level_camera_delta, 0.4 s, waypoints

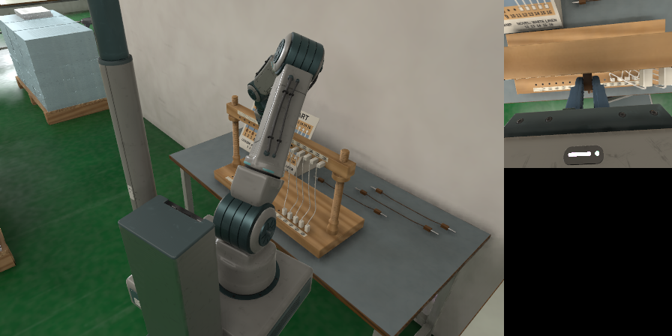R 88 642 1167, 27 94 22, 64 0 -77, 13. Base. Camera 977, 0 55 83, 100 0 0

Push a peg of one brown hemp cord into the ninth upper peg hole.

R500500499500500500514 B500500500
